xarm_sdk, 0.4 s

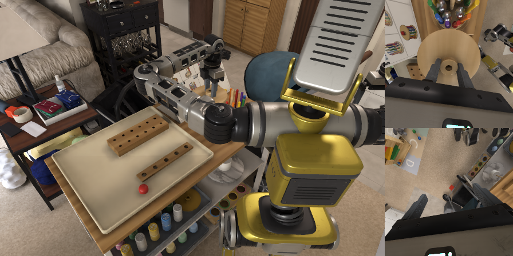R 298 -358 294, 0 0 -100, 0 100 0, 110. L 426 232 247, -1 1 -100, -85 -52 0, 39. Base. Camera -483 281 858, 74 2 -67, 3 -100 0
right.set_servo_cartesian([297.8, -358.3, 294.0, -179.9, 0.0, 180.0])
right.set_gripper_position(850)
left.set_servo_cartesian([426.4, 232.4, 247.1, 179.7, 0.5, -58.6])
left.set_gripper_position(301)
base.move(0.0, 0.0, 0.0)

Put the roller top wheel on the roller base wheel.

right.set_servo_cartesian([297.7, -358.4, 293.9, -180.0, 0.0, 180.0])
left.set_servo_cartesian([486.2, 159.6, 251.2, 179.8, 0.0, -59.9])
left.set_gripper_position(0)
base.move(-0.1, 0.0, 0.0)
